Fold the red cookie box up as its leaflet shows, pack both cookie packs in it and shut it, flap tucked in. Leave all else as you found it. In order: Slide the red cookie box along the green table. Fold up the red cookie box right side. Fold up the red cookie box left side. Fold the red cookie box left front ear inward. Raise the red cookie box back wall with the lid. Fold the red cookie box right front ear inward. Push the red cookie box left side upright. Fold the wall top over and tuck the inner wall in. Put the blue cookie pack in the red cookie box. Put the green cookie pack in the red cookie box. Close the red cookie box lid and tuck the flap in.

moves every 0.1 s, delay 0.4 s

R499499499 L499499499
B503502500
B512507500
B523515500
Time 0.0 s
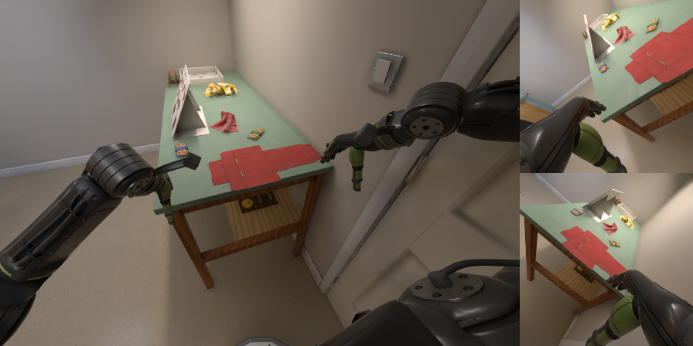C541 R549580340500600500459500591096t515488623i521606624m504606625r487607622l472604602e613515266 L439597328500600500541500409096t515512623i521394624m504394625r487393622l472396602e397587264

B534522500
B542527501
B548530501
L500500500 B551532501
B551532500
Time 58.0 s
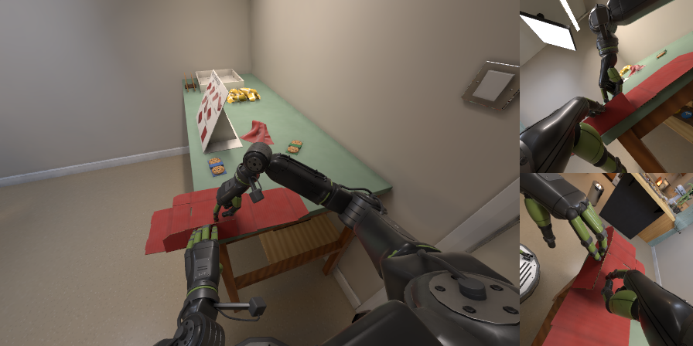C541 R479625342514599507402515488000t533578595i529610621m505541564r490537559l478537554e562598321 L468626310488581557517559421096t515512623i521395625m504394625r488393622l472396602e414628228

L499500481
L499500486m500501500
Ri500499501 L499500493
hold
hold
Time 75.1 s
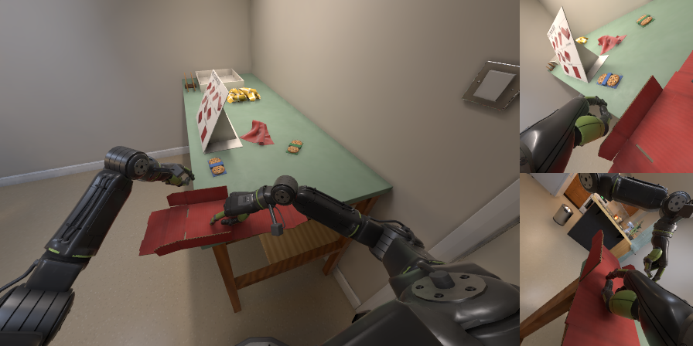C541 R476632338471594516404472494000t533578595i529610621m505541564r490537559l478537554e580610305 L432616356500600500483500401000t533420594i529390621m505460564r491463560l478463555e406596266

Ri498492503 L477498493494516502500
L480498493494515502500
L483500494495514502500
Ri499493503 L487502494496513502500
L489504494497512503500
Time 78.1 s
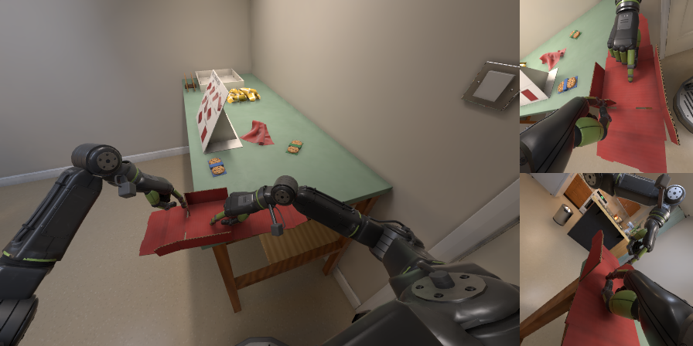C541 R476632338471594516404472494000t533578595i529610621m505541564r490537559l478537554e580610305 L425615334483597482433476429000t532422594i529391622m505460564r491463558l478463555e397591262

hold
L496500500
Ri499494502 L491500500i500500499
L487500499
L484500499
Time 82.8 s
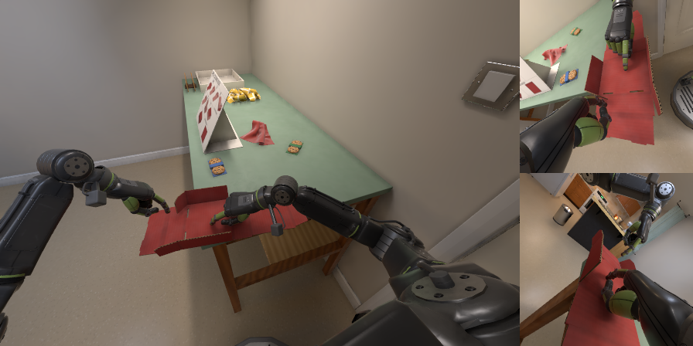C541 R476632338471594516404472494000t533578595i528610621m505541564r490537559l478537554e580610305 L415614327483597483433476429000t532422594i529390621m505460564r491463558l478463555e391592255

hold
Ri499493503
R502504500i499492503
R505504501
R510504503
R515504505
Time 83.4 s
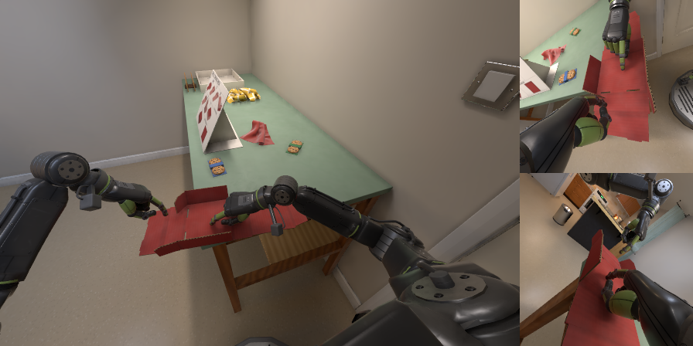C541 R476632338471594516404472494000t533578595i529610621m505541564r490537559l478537554e580610305 L414614326483597482433476430000t532422594i529390621m505460564r491463558l478463555e390592253

R519503506
R522503506i499490503
R522503506
R520504506i499489503
R516504505
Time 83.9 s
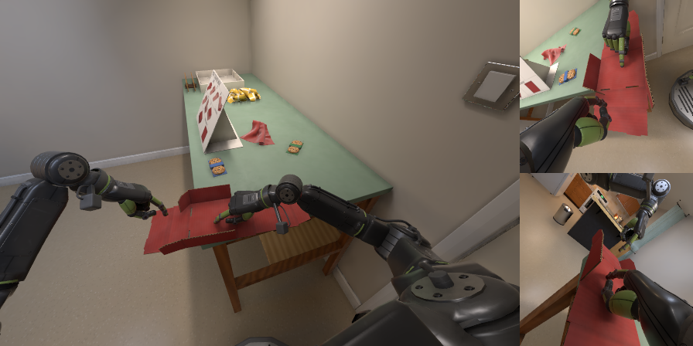C541 R480632339472594516404472494000t533578595i529612621m505541564r490537559l478537554e583608304 L415614326484597482433476430000t532422594i529390621m505460564r491463558l478463555e390592253

R513504503
R509504501i500490504
hold
hold
hold
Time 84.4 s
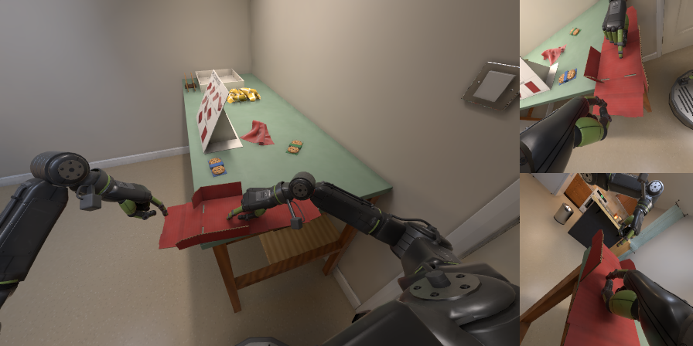C541 R489632342472594516404472494000t533578595i528610621m505541564r490537559l478537554e590604302 L414614326484597482433476430000t532422594i529390621m505460564r491463558l478463555e390592253

R503496500500500496500i500490503 L503495500
R505488499499500495500i500489503 L507491500501500499500
R507481499498500496500 L512486501501501499500
R508478499497501497500i501500500 L516483501501501499500
R512483498498502498500i500507498 L521481502502501498500
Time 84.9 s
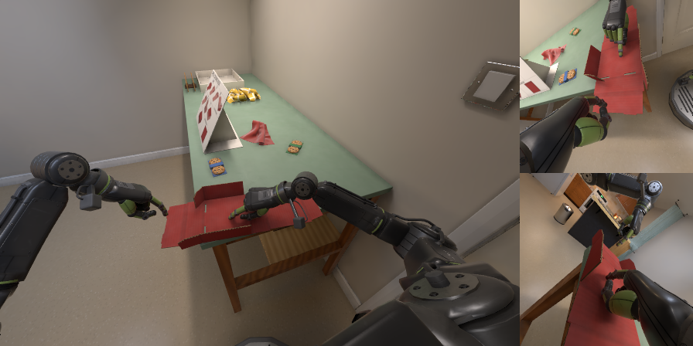C541 R491632343472595516404472494000t533578595i528611621m505541564r490537559l478537554e591604302 L415614326484597482433476429000t532422594i529390621m505460564r491463558l478463555e390592253

R517489498498502499500i500508497 L523482502503502498500
R524494499498503500500i500506498 L523485502502502498500
R529495500498504501500i500503499 L523489502502501498500
R533496501498505501500 L524494502503501497500
R536497501499506502500e529478480 L525498502503502496500
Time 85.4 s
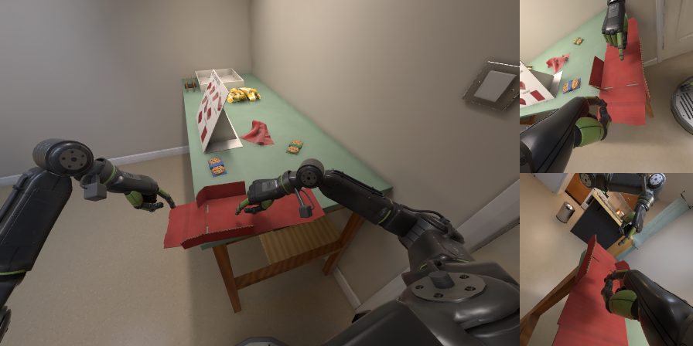C541 R496624342477597513403478497000t533578595i529605623m505541564r490537559l478537554e593599304 L423606327486598485432479430000t532422594i529390621m505460564r491463558l478463555e392590256

R536498499499506502500 L527500502504502495500
R534498497498506502500 L527501501504502495500
R526498497499506502500e521460486 L522501500504502496500
R518500497500505501500 L517502500503501497500
R512500496500503501500e508476493 L514502500503501497500
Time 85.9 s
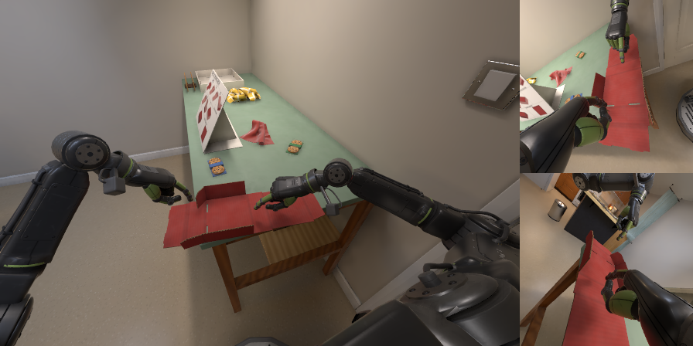C541 R513621343476596512403475507000t533578595i529610621m505541564r490537559l478537554e607588296 L437602329491599491428487431000t532422594i529390621m505460564r491463558l478463555e396590261

R511500496499503501500e504517482 L515502500503501497500
R522501495499506502500e503545465 L521502501503502496500
R534503494499509503500 L528502501504502495500
R539503492499511503500 L532502502505502495500
R537504491499511503500 L531504504504502496500
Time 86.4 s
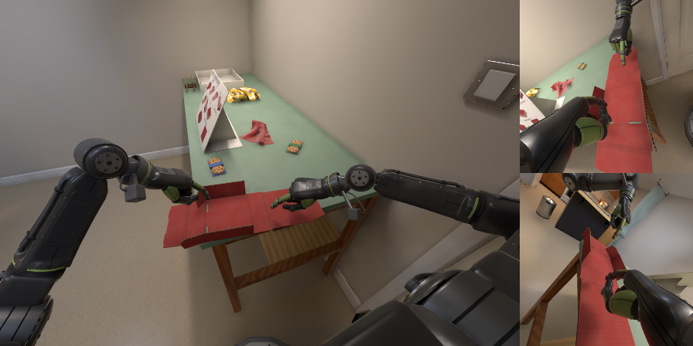C541 R524621342474596513405472515000t533578595i529610621m505541564r490537559l478537554e617570289 L447603330497600496426495433000t532422594i529390621m505460564r491463558l478463555e400595262

R533505490499511503500 L531505504503501497500e509501506
R531504490499512504500 L531505504502501497500e506496506
R527504489499512504500 L531506503
R523505489499512503500 L533508504501500499500
R518507488499512502500 L535510504
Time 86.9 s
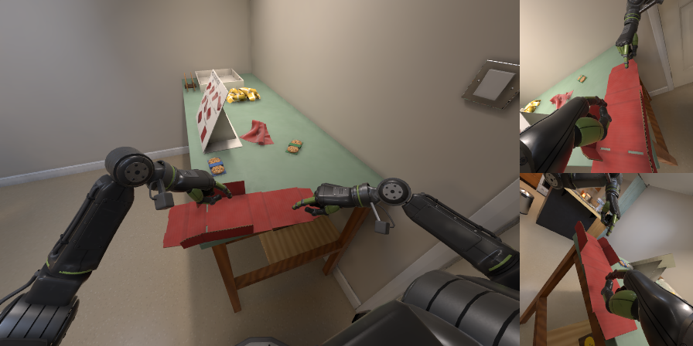C541 R542623339470594516412466533000t533578595i529610621m505541564r490537559l478537554e618590265 L464606333505600504424506436000t532422594i529390621m505460564r491463558l478463555e407599264

R514507488500513503500 L536512505
R512508487502514503500 L535515505
R512509487503515503500e480513461 L534516505
R510510488503515503500e472519463 L532516504
R507511489503514502500 L529516503e513497507
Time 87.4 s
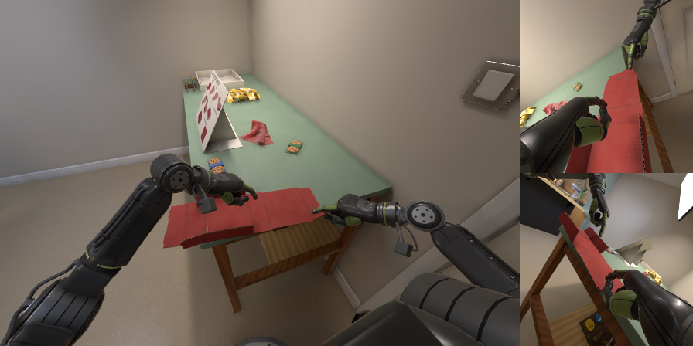C541 R556627333468592522424462553000t533578595i529610621m505541564r490537559l478537554e615597244 L483611336507600505423509436000t532422594i529390621m505460564r491463558l478463555e414600269

R505511492503511501500 L522515502e504491508
R503511494502507501500 L514514502e500491506
R501511498 L508514502e500494503
R499511501501501500500 L505514502
R497510503 L503513502e500499501
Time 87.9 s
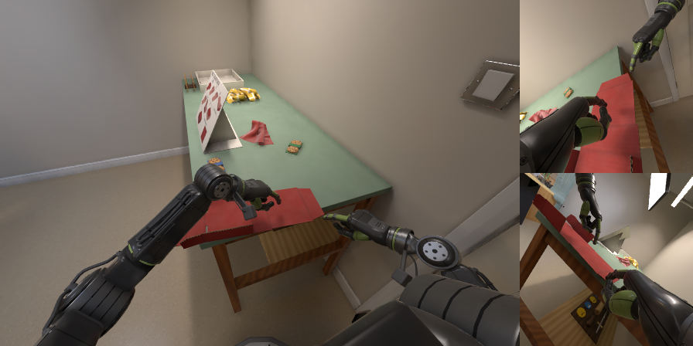C541 R562633328471589535443455569000t533578595i529610621m505541564r490537559l478537554e603604224 L500620339507600505423508436000t532422594i529390621m505460564r491463558l478463555e426601273

R496510503500500500500 L502512500
R496508503 L500509500e498497502
R497506503 L501507500
Li500501501e499496502
hold
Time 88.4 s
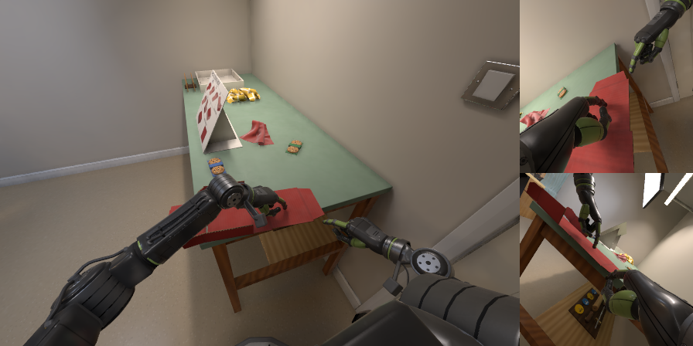C541 R562639328472588538447453570000t533578595i529610621m505541564r490537559l478537554e598607220 L505628340507600505424509436000t532422594i529390621m505460564r491463558l478463555e426598275

R499500500
hold
hold
L499503499
Li500501500
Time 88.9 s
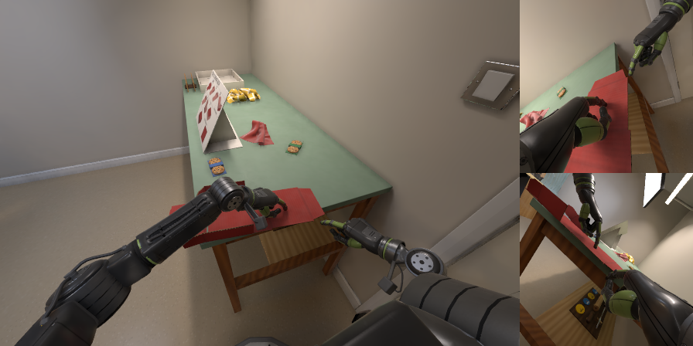C541 R561642329472588538447453570000t533578595i529610621m505541564r490537559l478537554e597609222 L505630340508599506424510436000t532422594i529389621m505460564r491463558l478463555e425597276

R499499501
Li500502500
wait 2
R498499505 L499503499i500503501
R498498509 L499504499
R498498511 L499505500i500504502
R497499511
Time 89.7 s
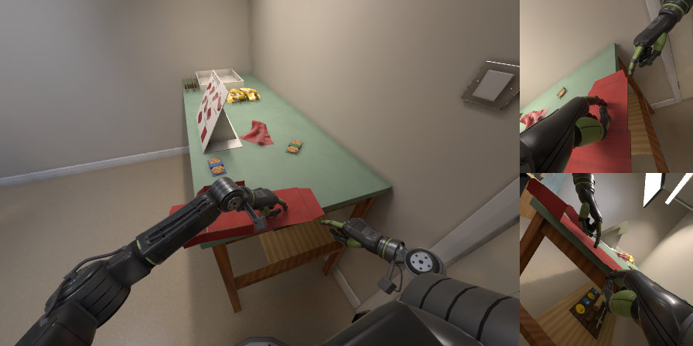C541 R561642330472588538447453570000t533578595i529610621m505541564r490537559l478537554e597609222 L505630340508599506424511436000t532422594i529389621m505460564r491463558l478463555e425597275

R498497508 L499505499i500504502
R500494503 Li500503502
R500489501i500502499
R500486500 Li501504502
R500485501
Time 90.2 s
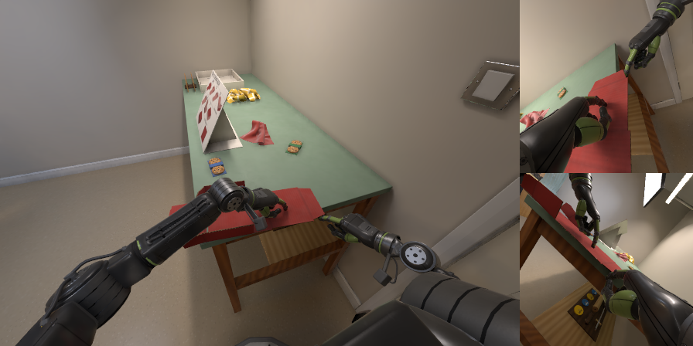C541 R560642334472588538447453570000t533578595i529609622m505541564r490537559l478537554e599611227 L506630341509599507424511436000t532422594i529390621m505460564r491463558l478463555e425598275

R499485502i500505498 Li501506502
R498484504499495499500
R498483507498490498500i501507498 Li501507502
R496484510497486498500i502509497
R494485512497483497500
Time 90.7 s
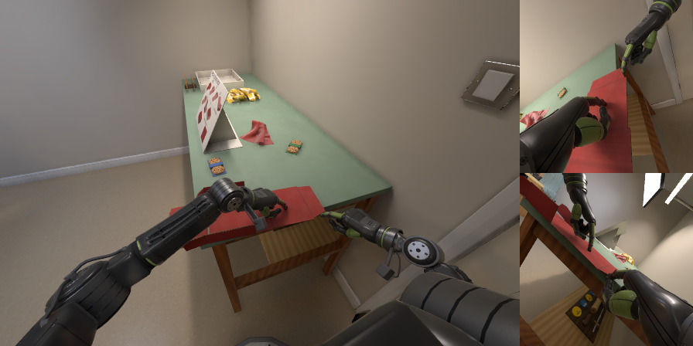C541 R561637335472588538447453571000t533578595i528606623m505541564r490537559l478537554e601609228 L505630341509599507424511436000t532422594i528388621m505460564r491463558l478463555e425598275

R491486511497484496500 Li502509503
R490486509497486496500i503511496
R489488507497488497500 Li504509503
R488491505498489498500i502512496
R488495504499492498500i501513495
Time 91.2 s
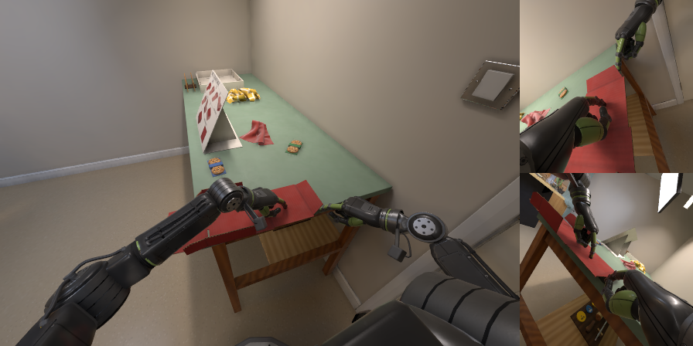C541 R560630338470591528432459561000t533578595i527603624m505541564r490537559l478537554e609604240 L505630341509599508424512436000t532422594i527388620m505460564r491463558l478463555e424598275

R489499503499495498500i501514495 Li504508503
R489500502499496498500i500513494 Li505508503
R490501499499496498500i501509496
R492500499499497499500i501507496 Li504508502
R494500499
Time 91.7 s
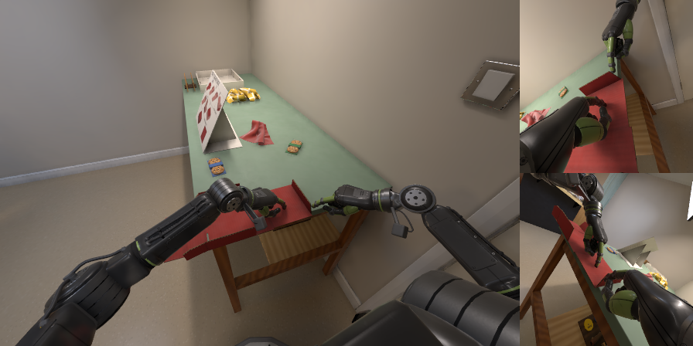C541 R555625341471594517418466546000t533578595i530606623m505541564r490537559l478537554e615598255 L505630341509599507425512435000t532422594i527390621m505460564r491463558l478463555e424598275

R497500499i502501499
Ri501499501
Ri500492504
Ri499490505
Ri499491504 Li501507502
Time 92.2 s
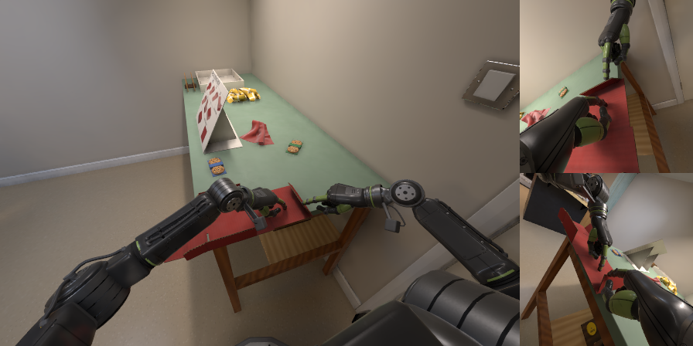C541 R551625342472595514415468542000t533578595i529621616m505541564r490537559l478537554e616597260 L505630341509599507425512435000t532422594i529390621m505460564r491463558l478463555e424598275

Ri499495502
R500499499
Li501507503
hold
Li501507503
